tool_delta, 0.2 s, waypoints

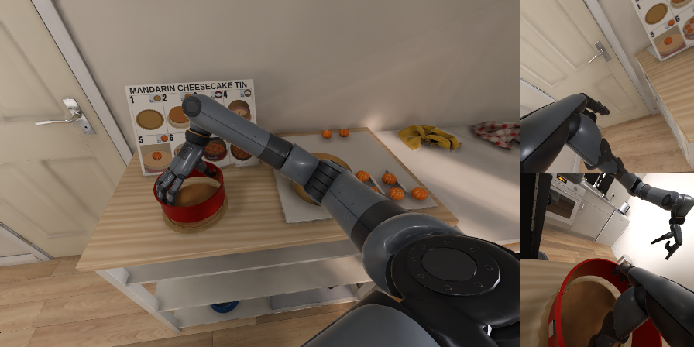R -191 442 411, 0 100 0, -63 0 -78, 96, tips 18 -26 114, 32 130 106, 6 131 108, -20 127 106. L -577 363 191, 0 100 0, 47 0 -88, 66, tips 17 11 123, 28 -100 125, 6 -44 75, -13 -40 67. Base. Head -28 43. Camera 516, 0 68 73, 100 0 0

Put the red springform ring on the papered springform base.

R500503509500500498500t506468463i500500500m500510492r497527471 L501501499500500500501t500500500i501496499m500500500r500500500 B500500500 E500500
